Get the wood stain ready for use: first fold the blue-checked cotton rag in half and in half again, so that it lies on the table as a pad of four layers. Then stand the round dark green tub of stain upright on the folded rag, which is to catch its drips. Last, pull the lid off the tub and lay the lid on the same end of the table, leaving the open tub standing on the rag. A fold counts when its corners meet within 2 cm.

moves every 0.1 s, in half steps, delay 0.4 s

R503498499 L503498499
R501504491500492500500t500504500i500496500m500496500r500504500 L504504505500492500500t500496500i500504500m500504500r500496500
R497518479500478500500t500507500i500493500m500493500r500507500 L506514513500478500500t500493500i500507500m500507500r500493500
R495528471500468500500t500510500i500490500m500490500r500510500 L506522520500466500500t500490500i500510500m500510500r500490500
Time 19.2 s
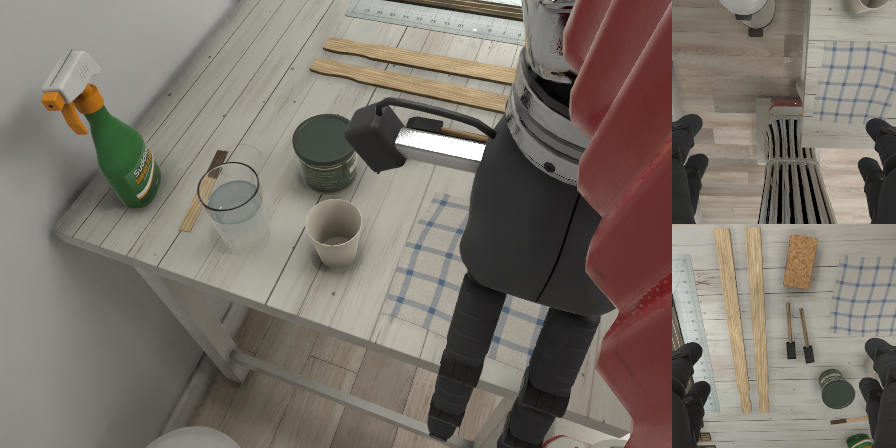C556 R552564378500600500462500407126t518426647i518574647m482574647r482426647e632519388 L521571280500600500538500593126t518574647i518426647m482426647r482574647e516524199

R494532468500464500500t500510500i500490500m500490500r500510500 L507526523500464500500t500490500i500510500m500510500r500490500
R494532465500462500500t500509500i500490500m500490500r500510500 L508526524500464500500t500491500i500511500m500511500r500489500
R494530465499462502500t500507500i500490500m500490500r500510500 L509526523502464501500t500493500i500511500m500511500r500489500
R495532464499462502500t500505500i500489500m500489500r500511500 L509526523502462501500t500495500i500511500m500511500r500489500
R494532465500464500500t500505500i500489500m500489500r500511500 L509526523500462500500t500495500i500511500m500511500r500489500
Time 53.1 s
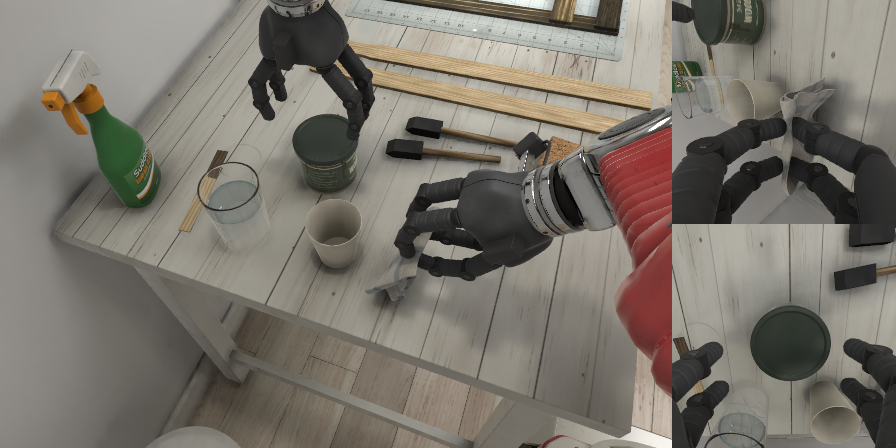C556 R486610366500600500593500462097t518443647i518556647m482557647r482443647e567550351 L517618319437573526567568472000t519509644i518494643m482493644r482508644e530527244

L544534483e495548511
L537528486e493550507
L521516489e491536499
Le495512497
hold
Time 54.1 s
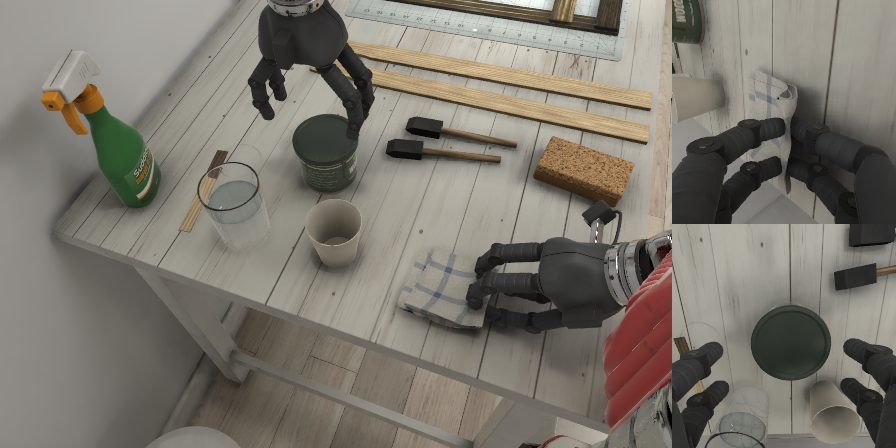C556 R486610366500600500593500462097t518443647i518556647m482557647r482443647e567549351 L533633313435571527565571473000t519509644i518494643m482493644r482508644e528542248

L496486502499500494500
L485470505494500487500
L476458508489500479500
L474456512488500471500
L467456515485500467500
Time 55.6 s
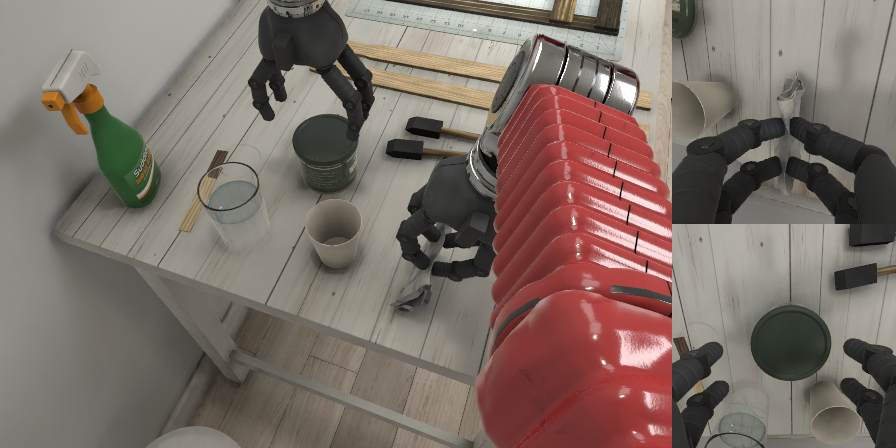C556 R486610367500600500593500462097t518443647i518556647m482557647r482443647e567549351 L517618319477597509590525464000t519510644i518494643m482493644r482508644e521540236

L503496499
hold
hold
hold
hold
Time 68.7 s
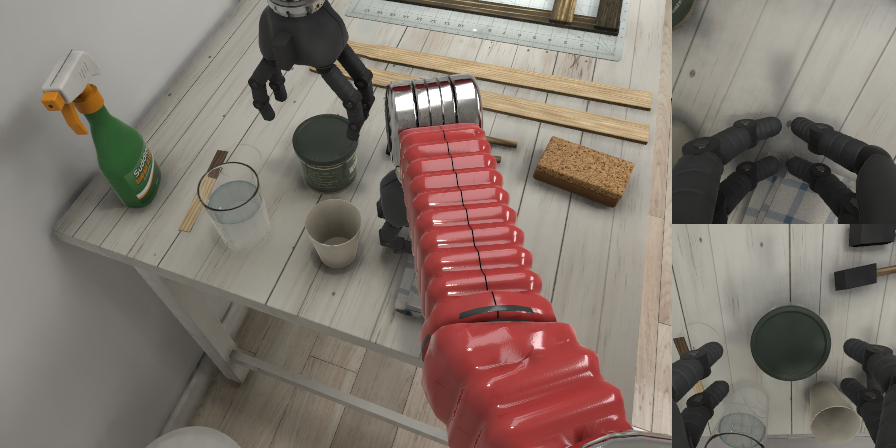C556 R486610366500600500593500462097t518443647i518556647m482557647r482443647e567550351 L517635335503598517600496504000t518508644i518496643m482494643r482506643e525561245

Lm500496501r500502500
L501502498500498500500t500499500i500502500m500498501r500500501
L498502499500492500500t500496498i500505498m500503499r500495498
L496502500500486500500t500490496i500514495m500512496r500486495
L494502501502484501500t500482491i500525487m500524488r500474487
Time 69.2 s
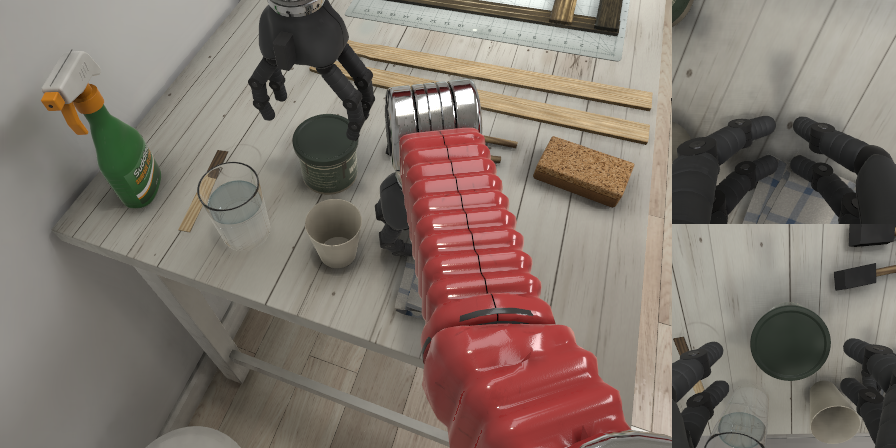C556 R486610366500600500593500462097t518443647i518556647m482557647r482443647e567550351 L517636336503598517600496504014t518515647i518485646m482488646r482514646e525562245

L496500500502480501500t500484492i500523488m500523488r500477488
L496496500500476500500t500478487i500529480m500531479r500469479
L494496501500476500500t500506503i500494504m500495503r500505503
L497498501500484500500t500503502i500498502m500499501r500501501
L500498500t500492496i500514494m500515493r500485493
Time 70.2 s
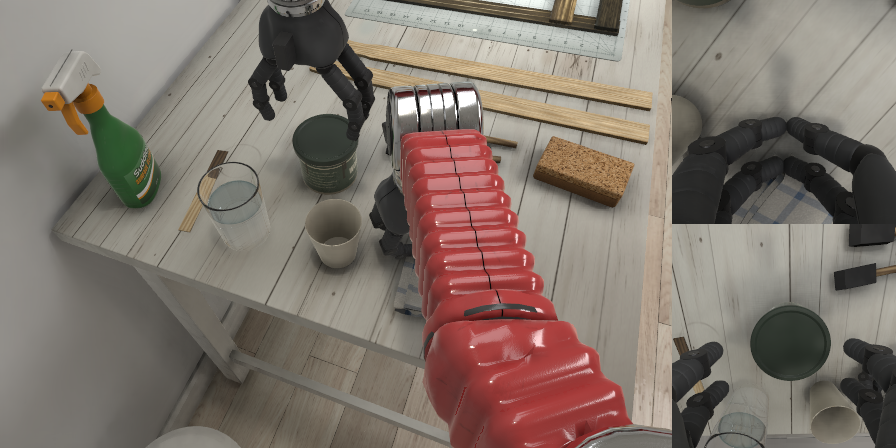C556 R486610366500600500593500462097t518443647i518556647m482557647r482443647e567550351 L515637336499598517596496528000t518508644i518496644m482495644r482505644e525561246

L501494498m500494503r500506503
L503492499t500501501m500495503r500506502
L502490501r500505502
L500490500t500503501i500497501m500494502r500505501
L501490498t500504500i500496500m500495500r500503500
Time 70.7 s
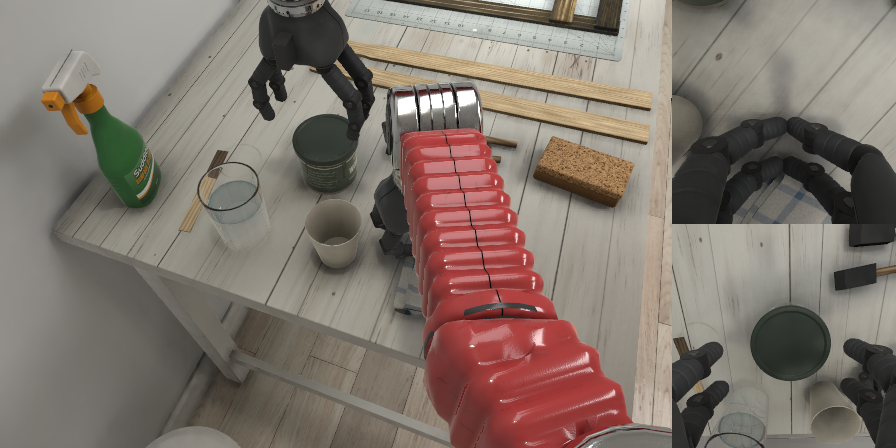C556 R486610366500600500593500462097t518443647i518556647m482557647r482443647e567550351 L515636336499598517596496528001t518509646i518493646m482492645r482507645e525561246

L501490498t500502500i500498500m500500499r500500499
L503490499t500503500i500496500m500498499r500502499
L502486501t500501500i500498500m500500499r500501500
L501482498t500505500i500495500m500496500r500505500
L501480498m500497500
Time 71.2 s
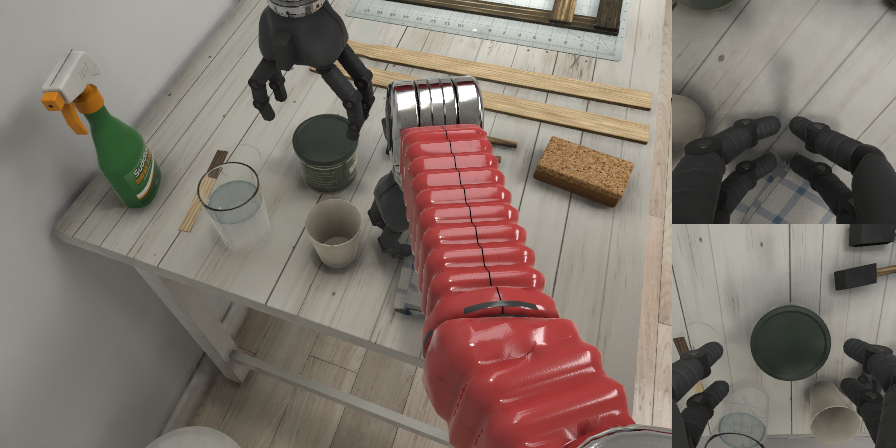C556 R486610366500600500593500462097t518443647i518556647m482557647r482443647e567550351 L515635336499598518596496528009t518513647i518488647m482485648r482514647e525560245

Lt500503500r500503500
hold
hold
hold
L515490484t500502500i500498500m500498500r500502500
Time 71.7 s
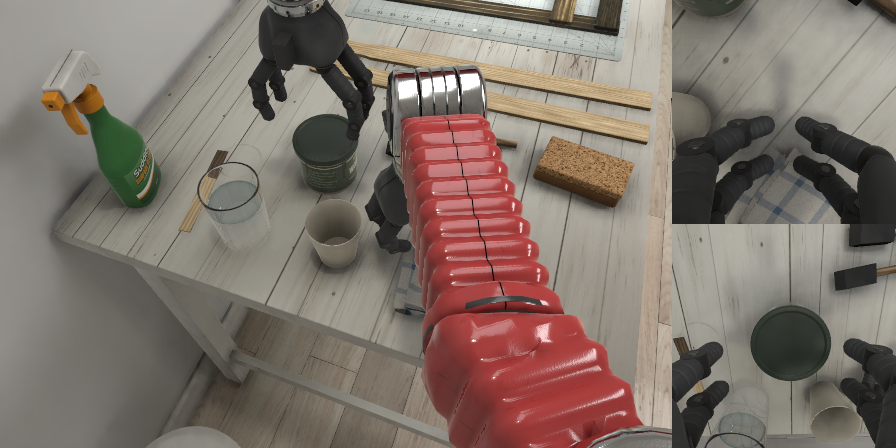C556 R486610366500600500593500462097t518443647i518556647m482557647r482443647e567550351 L515631336499598518596496528019t518518647i518483647m482483647r482518647e524558245

L531482465500502500500t500504500i500495500m500495500r500505500e479474466
L539480454498510503500t500504500r500504500
L543486451494518506500
L540494459491526506500
L533498466490534508500
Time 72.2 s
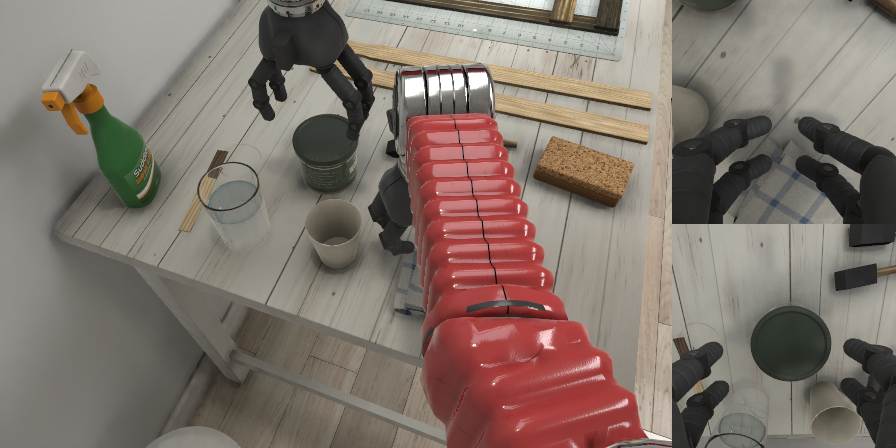C556 R486610367500600500593500462097t518443647i518556647m482557647r482443647e567550351 L518630332499598518596496528023t518520647i518481647m482481647r482520647e522556241

L529502473490536508500
L527502477489536507500
L526502478487534509500
L527504477489534510500
L526504478490534508500
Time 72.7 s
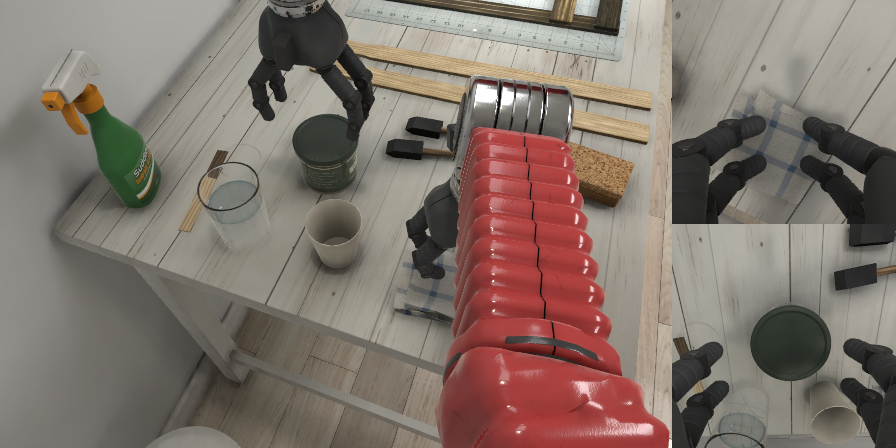C556 R486610366500600500593500462097t518443647i518556647m482557647r482443647e567550351 L527629322496599512600504503029t518522647i518477647m482477647r482522647e519551236

L523502479491530506500
L515500488495518504500
hold
hold
L501496498500500500500
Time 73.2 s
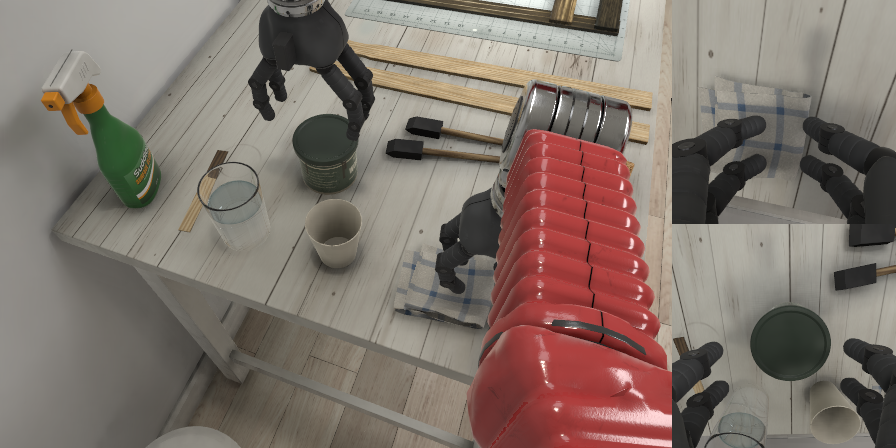C556 R486610366500600500593500462097t518443647i518556647m482557647r482443647e567550351 L533631316491599504595510471029t518522647i518477647m482477647r482522647e520549237

hold
L500498500t500501500i500499500m500499500r500501500
L500508500t500502500i500498500m500498500r500502500
L499518497
L498520496i500499500
L498518496
L501516498
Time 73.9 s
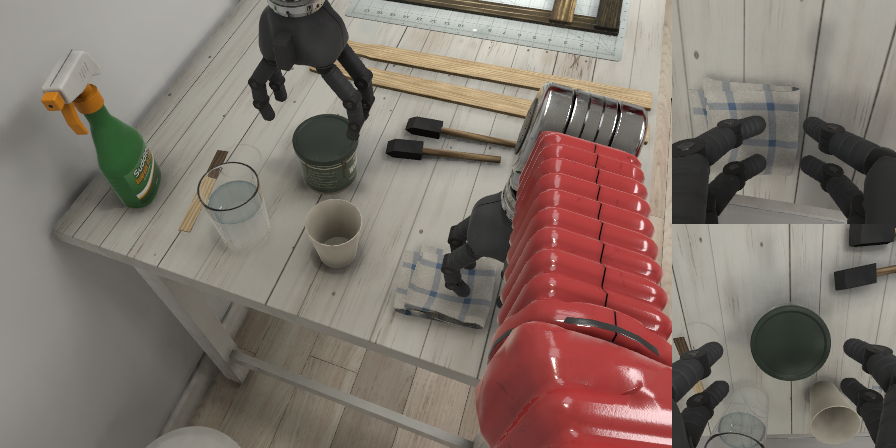C556 R486610366500600500593500462097t518443647i518556647m482557647r482443647e567550351 L534632316490599504594510468030t518523647i518477647m482477647r482523647e520549237

L501514498
hold
L500506500
Lt500499500i500501500m500502500r500499500
Lt500490497i500515495m500515495r500486496
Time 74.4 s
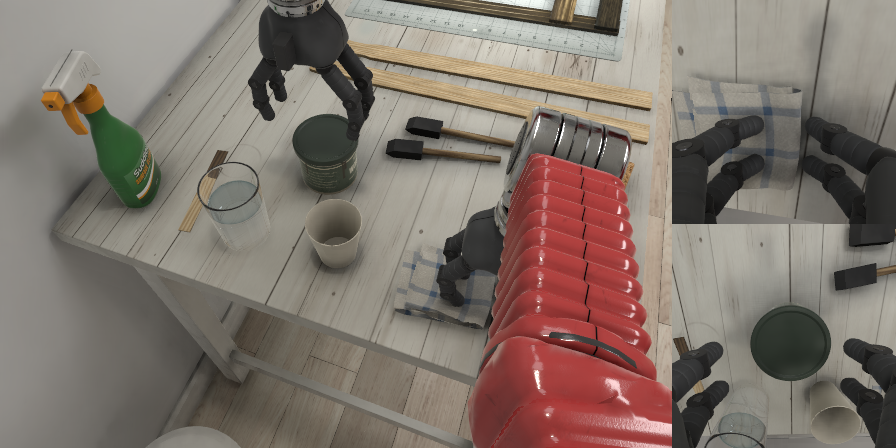C556 R486610366500600500593500462097t518443647i518556647m482557647r482443647e567550351 L534636315490599504594510468032t518524647i518476647m482476647r482523646e520552237

Lt500481493i500528489m500528488r500473489
Lt500475489i500534483m500535482r500466483
Lt500487495i500518492m500519492r500482492
Lt500497500i500504500m500507499r500494499
Lt500503503i500495504m500498503r500503503
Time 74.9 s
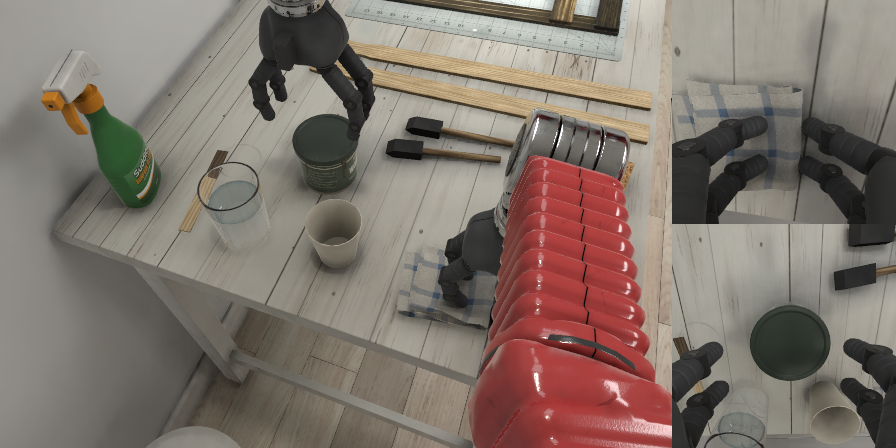C556 R486610366500600500593500462097t518443647i518556647m482557647r482443647e567550351 L533637315491600504594510468010t518514643i518488643m482488643r482512643e520553237

Lt500504503i500494504m500497503r500503503
Lt500505502i500492503m500494502r500506503
Lt500505503i500492504m500493503r500506503
Lt500505503i500492503m500492503
Lt500501502i500499502m500499502r500501502
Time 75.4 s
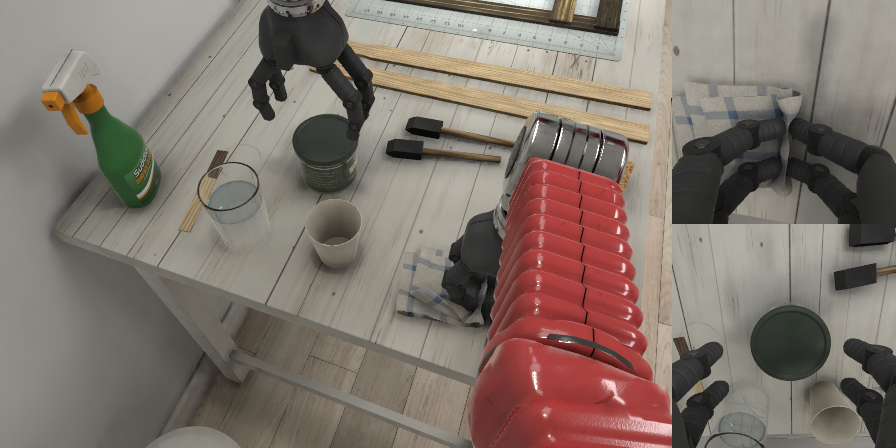C556 R486610366500600500593500462097t518443647i518556647m482557647r482443647e567550351 L533637315490599504594510468004t518511644i518492643m482491644r482510643e520552238

Lt500497499i500508498m500508498r500493498
Lt500484492i500526487m500526487r500475488
Lt500475486i500537477m500537477r500464477
Lt500473483i500537472m500539471r500462472
Li500536473
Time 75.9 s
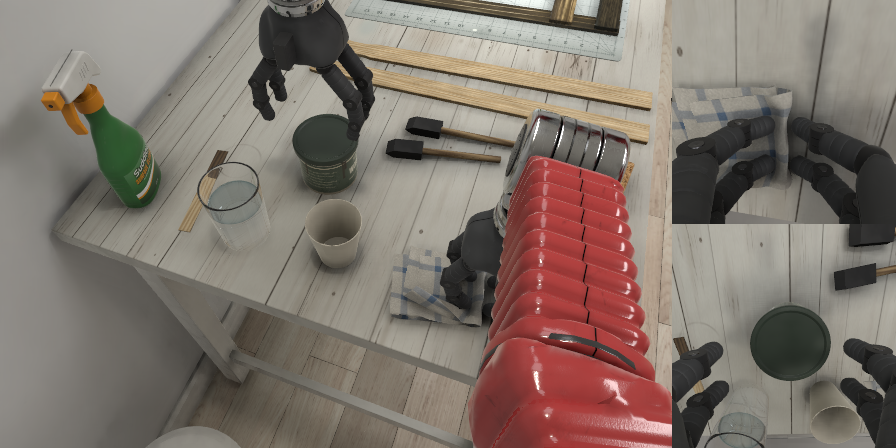C556 R486610366500600500593500462097t518443647i518556647m482557647r482443647e567550351 L533637315490599504594511468010t518513646i518487646m482487646r482512646e520552237

Lr500463473
Li500537473m500539472
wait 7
L500486500
L498474499
L494466501
L493464503501500503500
L491464504501500506500
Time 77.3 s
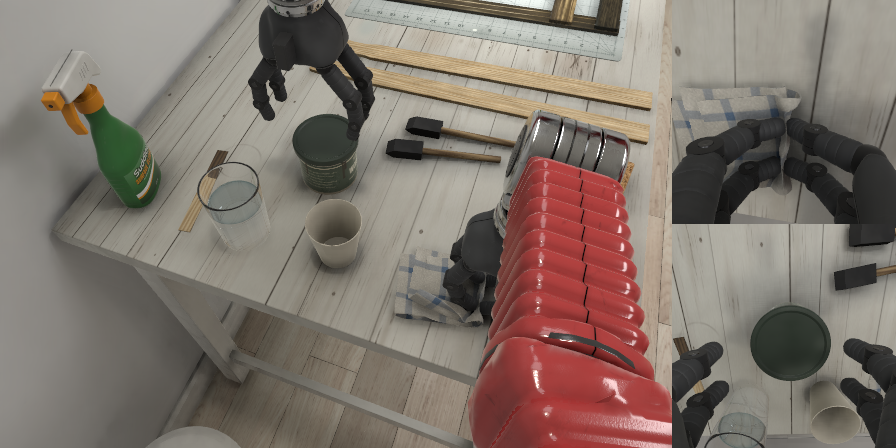C556 R486610366500600500593500462097t518443647i518556647m482557647r482443647e567550351 L533636315490599504594510468000t518508644i518494643m482492644r482507643e520552237

L488462504502500508500
L486464503502500508500
L488468504503500507500
L493480503
hold
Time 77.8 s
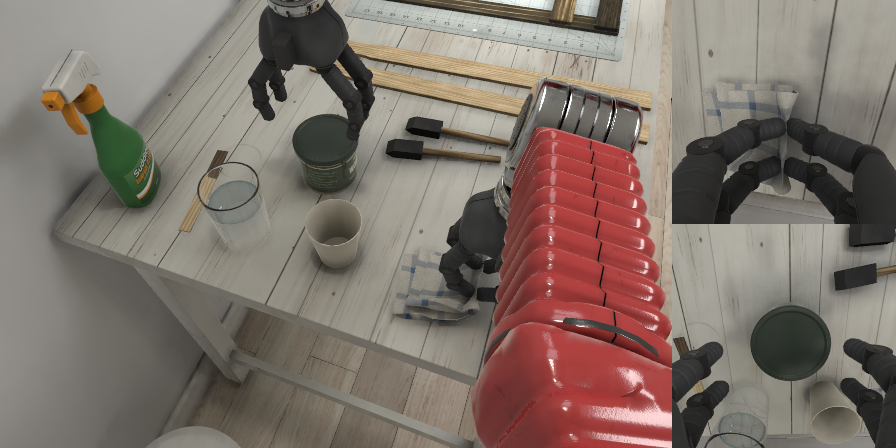C556 R486610366500600500593500462097t518443647i518556647m482557647r482443647e567550351 L531628316487599505594514468000t518508644i518494643m482492644r482507643e520547237

hold
hold
hold
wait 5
L500482500e503484502
L496466502e504476500
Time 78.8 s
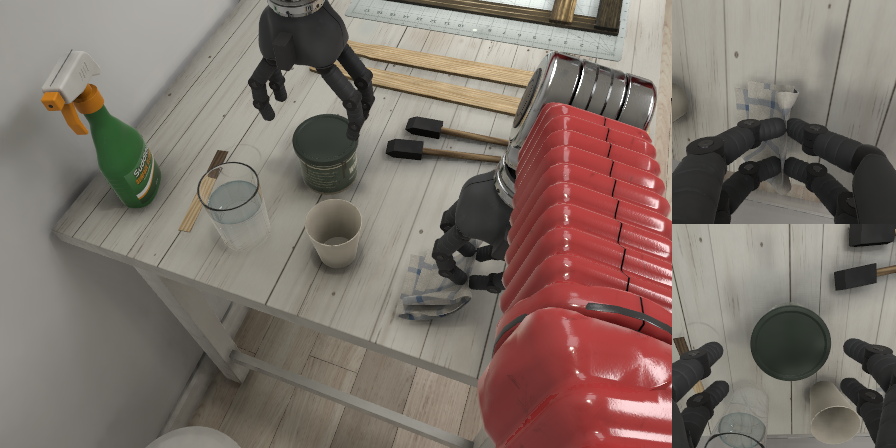C556 R486610366500600500593500462097t518443647i518556647m482557647r482443647e567550351 L529624317484599506593517469000t518508644i518494643m482492644r482507643e520544236

L493456503e502480497
L496454500498500499500e502480494
L501454498496500491500
L506456499493500484500
L509464496494500480500
L512470496494500480500
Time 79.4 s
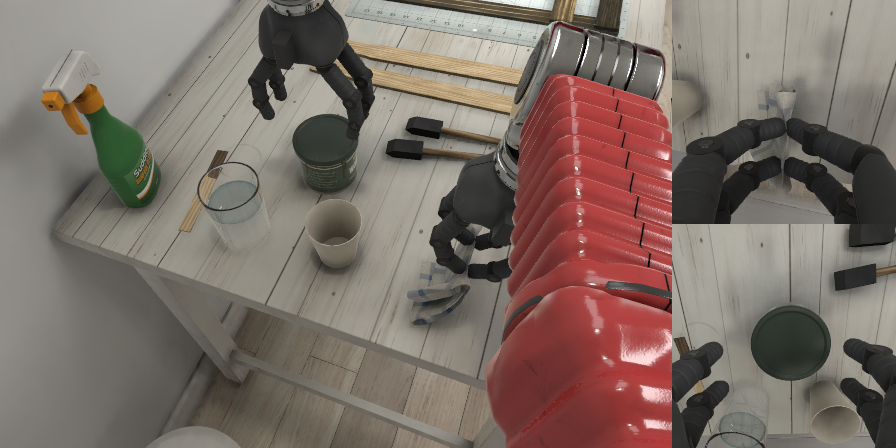C556 R486610366500600500593500462097t518443647i518556647m482557647r482443647e567550351 L528616317484599505593517469000t518508644i518494643m482492644r482507643e521539236

L508480495494500487500
hold
hold
hold
hold
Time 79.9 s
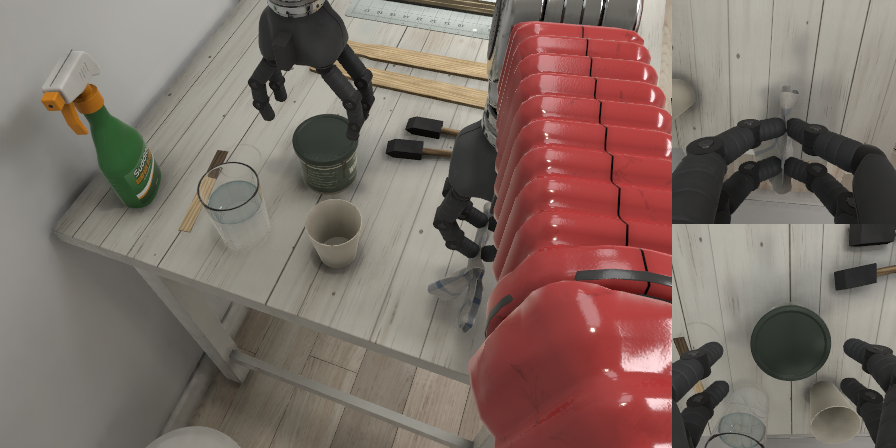C556 R486610366500600500593500462097t518443647i518556647m482557647r482443647e567550351 L530608316500600500595500468000t518508644i518494643m482492644r482507643e521539235

hold
hold
hold
hold
hold
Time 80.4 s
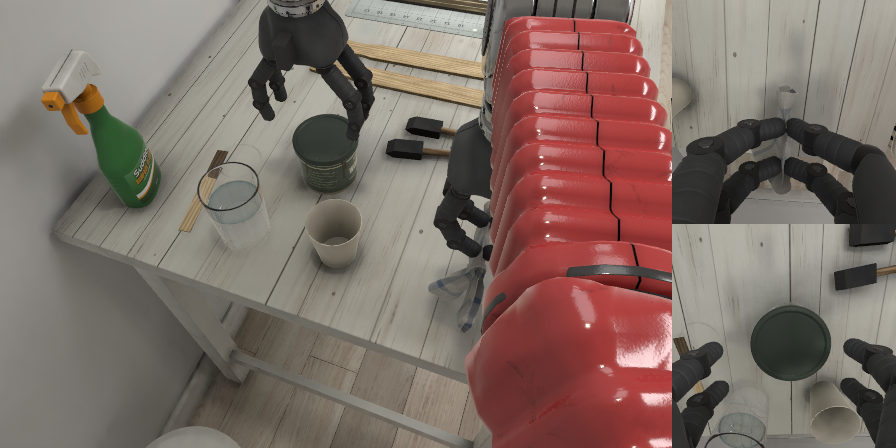C556 R486610367500600500593500462097t518443647i518556647m482557647r482443647e567550351 L530608316500600500595500468000t518508644i518494643m482492644r482507643e521539235

hold
hold
hold
hold
hold
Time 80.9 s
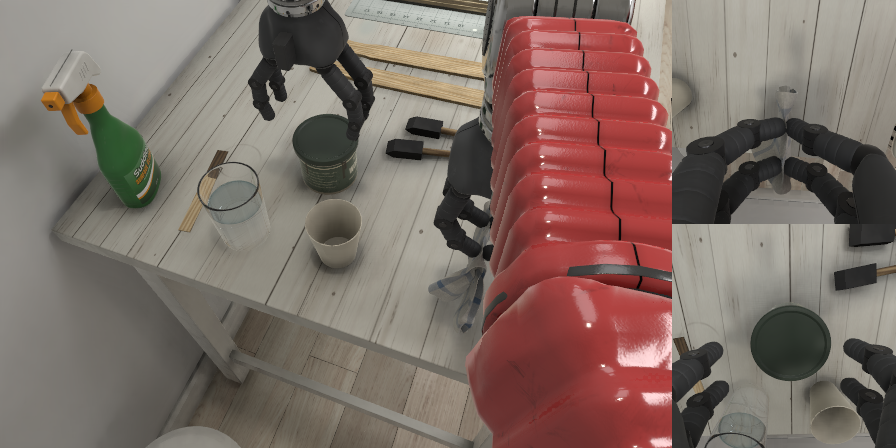C556 R486610367500600500593500462097t518443647i518556647m482557647r482443647e567550351 L530608316500600500595500468000t518508644i518494643m482492644r482507643e521539235

hold
hold
hold
L491504504503500507500
L479510508506500513500
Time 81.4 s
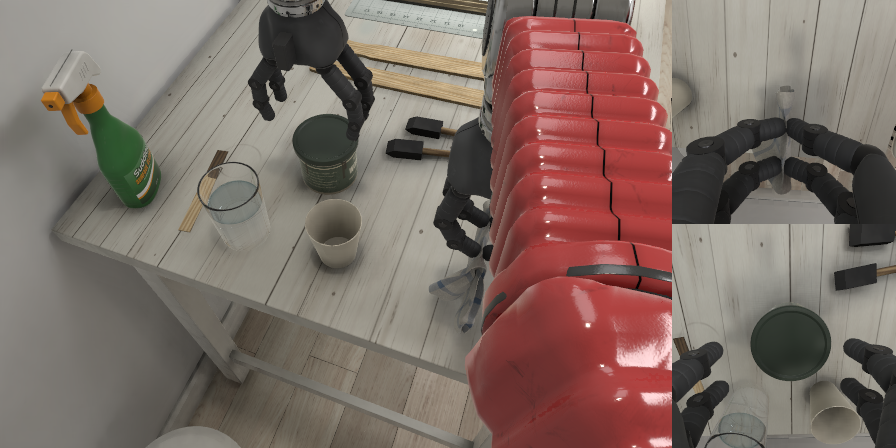C556 R486610366500600500593500462097t518443647i518556647m482557647r482443647e567550351 L530608316500600500595500468000t518508644i518494643m482492644r482507643e521539235

L475510510507500516500
L473506509505500518500
L472504511507500519500
L470504510507500519500
L470504510505500518500
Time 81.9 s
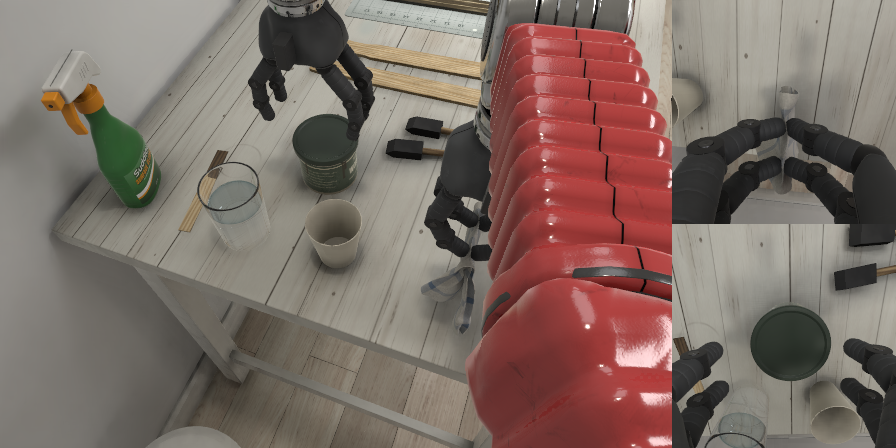C556 R486610366500600500593500462097t518443647i518556647m482557647r482443647e567550351 L526610318492600503594508468000t518508644i518494643m482492644r482507643e521539235

L476502508505500515500
L487500506504500509500
hold
hold
hold
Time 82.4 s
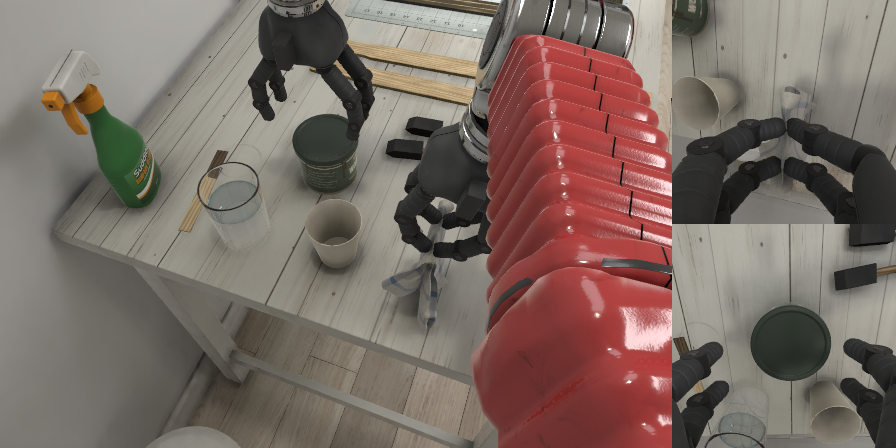C556 R486610367500600500593500462097t518443647i518556647m482557647r482443647e567550351 L517611321477597508592524469000t518508644i518494643m482492644r482507643e522538236

hold
hold
hold
hold
hold
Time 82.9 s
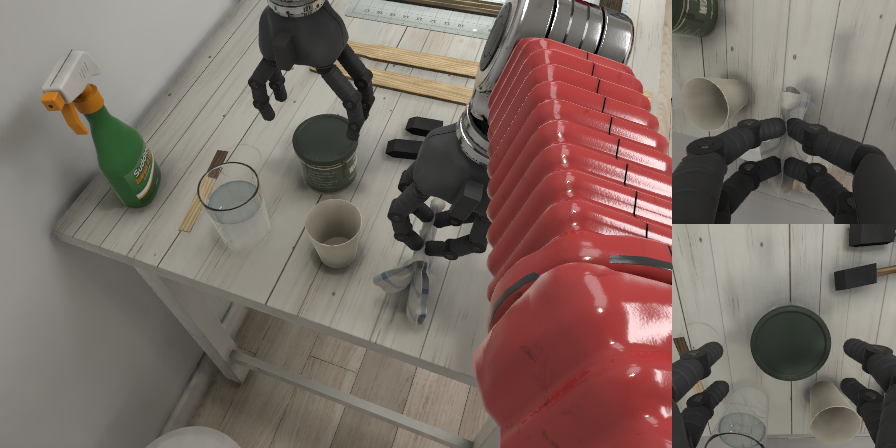C556 R486610366500600500593500462097t518443647i518556647m482557647r482443647e567550351 L517612321476597508592526469000t518508644i518494643m482492644r482507643e522538236

hold
hold
hold
hold
hold
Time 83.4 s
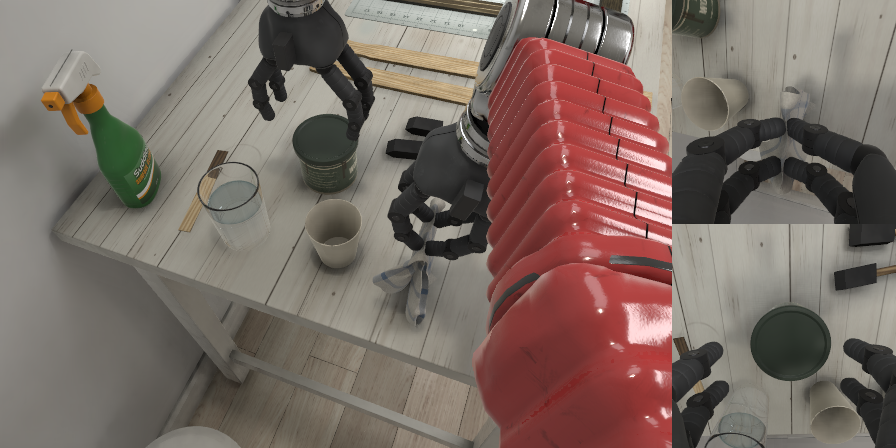C556 R486610366500600500593500462097t518443647i518556647m482557647r482443647e567550351 L517612321476597508592526469000t518508644i518494643m482492644r482507643e522538236

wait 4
L497498501508500498500
L494498501515500495500
L490498501518500495500
L487500501518500495500
L485502505515500495500
L485500505509500496500
L488500504506502499500
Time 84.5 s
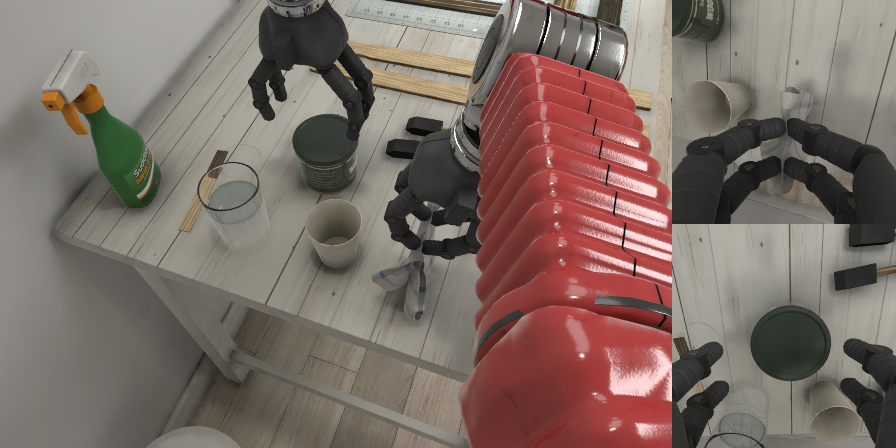C556 R486610366500600500593500462097t518443647i518556647m482557647r482443647e567550351 L515612321478596517592526471000t518508644i518494643m482492644r482507643e519539232

L493500503503504499500
L497504501500508500500
L504506498500514500500
L510508495500520500500
L514508492500524500500
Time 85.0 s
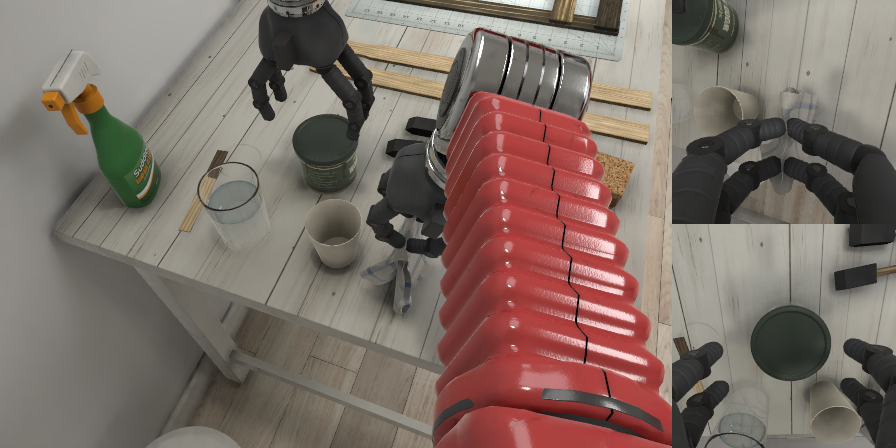C556 R486610366500600500593500462097t518443647i518556647m482557647r482443647e567550351 L512613323481595525593525472000t518508644i518494643m482492644r482507643e517542228

L517510492497522501500
L519514493496520500500
L516514493494516498500
L513512494494510498500
L512510496494506498500
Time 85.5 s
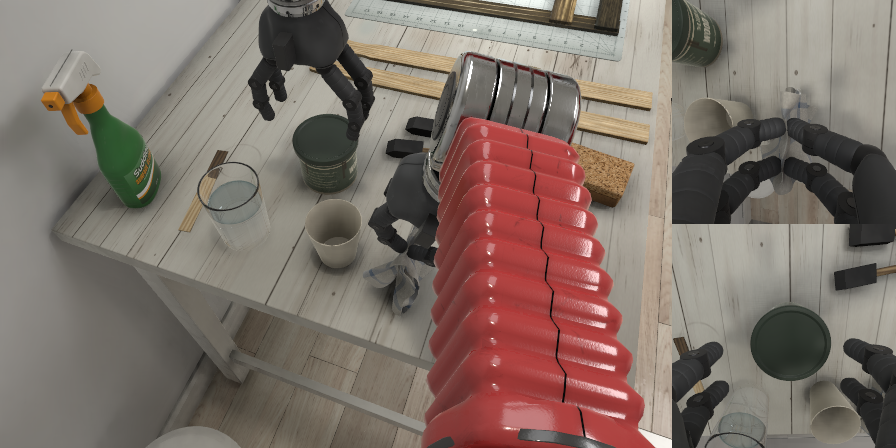C556 R486610366500600500593500462097t518443647i518556647m482557647r482443647e567550351 L514616322486595527586525456000t518508644i518494643m482492644r482507643e516544226

L509506496494502498500
L506502499
hold
hold
hold
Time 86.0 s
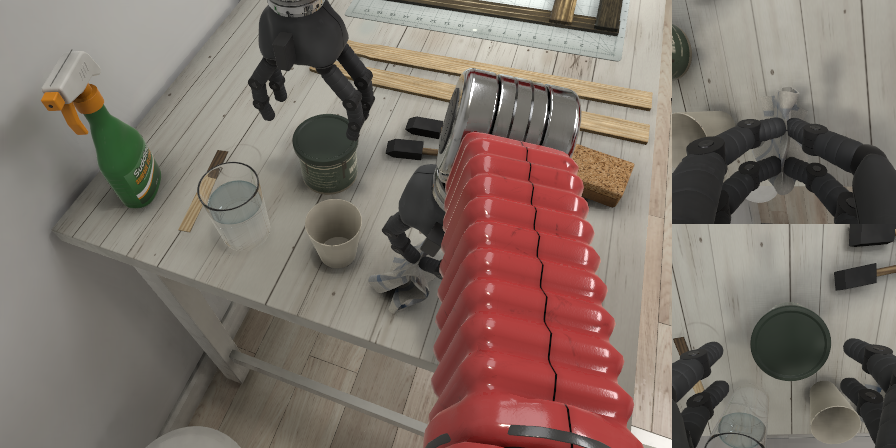C556 R486610367500600500593500462097t518443647i518556647m482557647r482443647e567550351 L518619320490597522582521447000t518508644i518494643m482492644r482507643e516546227

L502490501492492505500
L504482505486484510500
L507478507484480511500
L507480507481478512500
L505480508480476509500
L508480510481474507500
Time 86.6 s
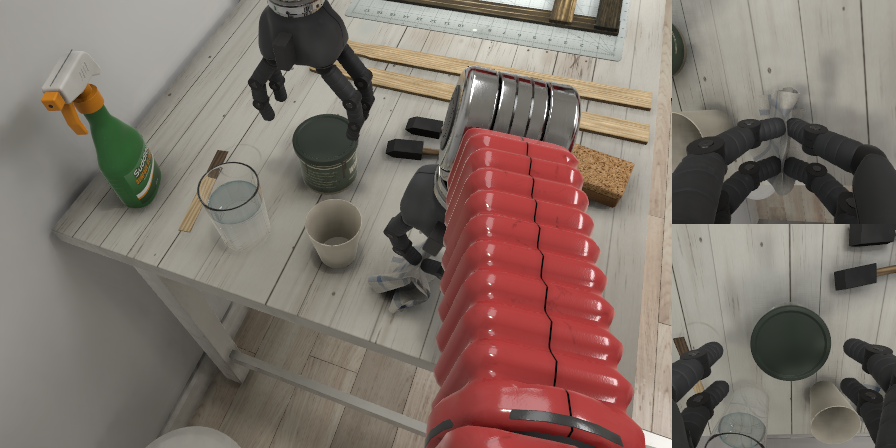C556 R486610366500600500593500462097t518443647i518556647m482557647r482443647e567550351 L517619321487597518584521450000t518508644i518494643m482492644r482507643e518544231

L507484507487474506500
L505486503490476505500
L504492500493486503500
L503496499499498502500
L500500500503512499500
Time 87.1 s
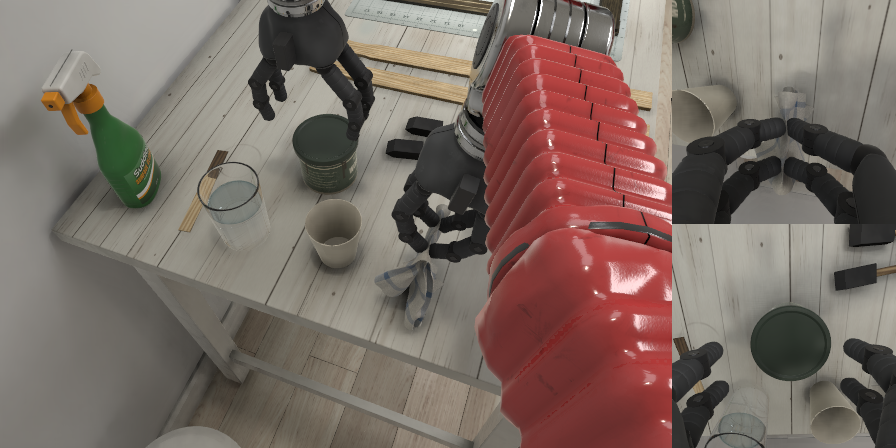C556 R486610367500600500593500462097t518443647i518556647m482557647r482443647e567550351 L519614322478597498592520466000t518508644i518494643m482492644r482507643e526540244

L497502501507522497500
L496504502509528496500
L495504504509532496500
L493504503509534496500e483504475
L493504503508534495500
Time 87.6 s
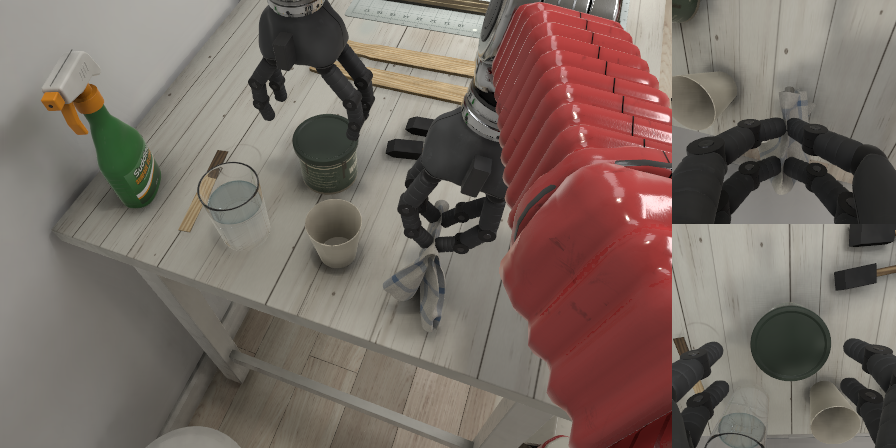C556 R486610366500600500593500462097t518443647i518556647m482557647r482443647e567550351 L519614323476597495592521468000t518508644i518494643m482492644r482507643e526540245

L493502503508532495500
L492504505509532494500
L493506503507532493500
L493506503507532493500
L496508502507532493500
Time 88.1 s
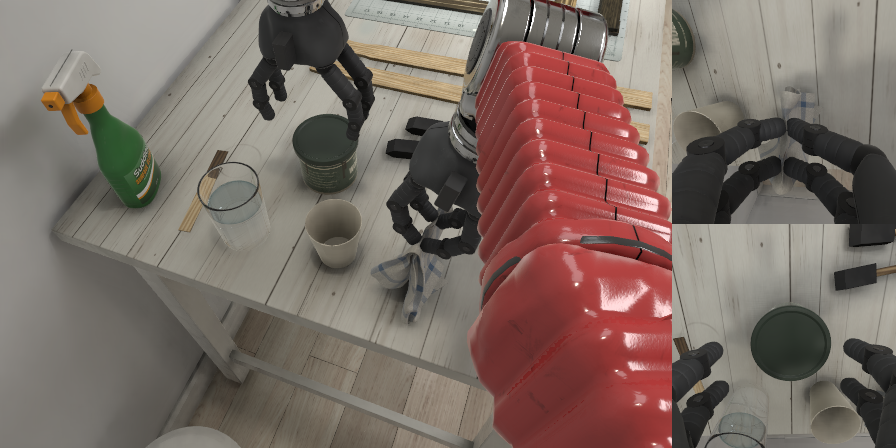C556 R486610366500600500593500462097t518443647i518556647m482557647r482443647e567550351 L517615324481598509580521444000t518508644i518494643m482492644r482507643e522542238

L499510502506528494500
L500514500503520495500
L503514499499512497500
L503508499498506499500
L503500499498502499500
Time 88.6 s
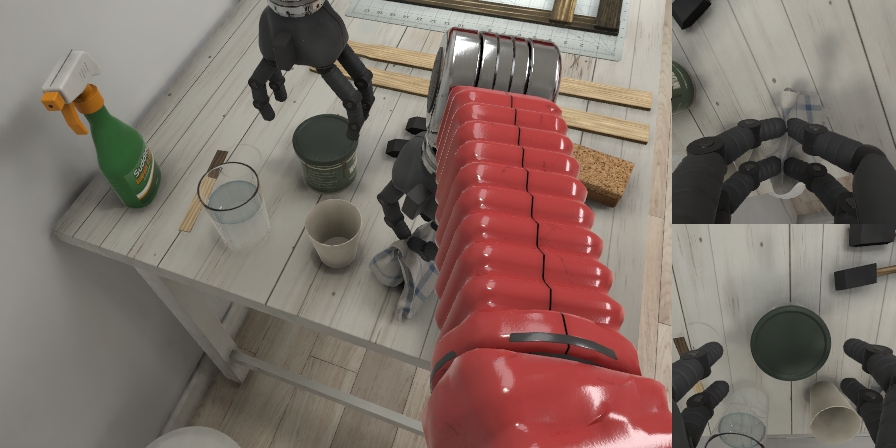C556 R486610366500600500593500462097t518443647i518556647m482557647r482443647e567550351 L515618325491598520562521424000t518508644i518494643m482492644r482507643e518547233

hold
hold
L504480498502488501500
L508460495503474499500
L509448494504468498500
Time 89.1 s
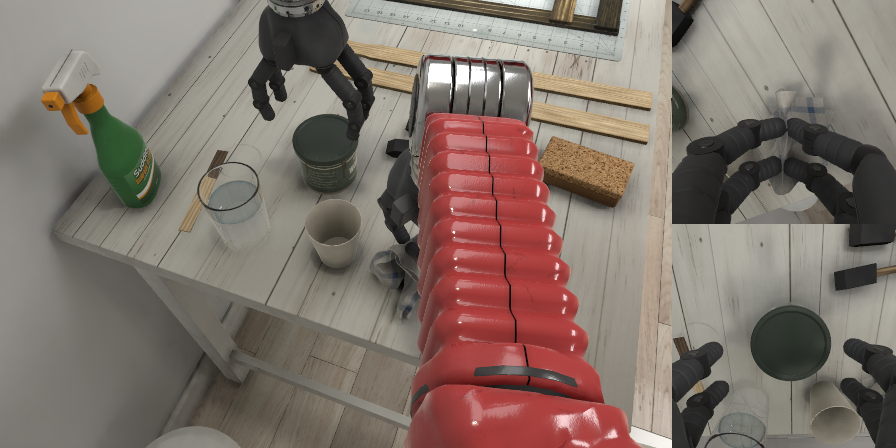C556 R486610367500600500593500462097t518443647i518556647m482557647r482443647e567550351 L516621326495598520556519419000t518508644i518494643m482492644r482507643e518549233

L511448493506466499500
L522454488507464500500
L537462483509466501500
Re500498500 L549474479510470504500e500462481
L558486475511474505500
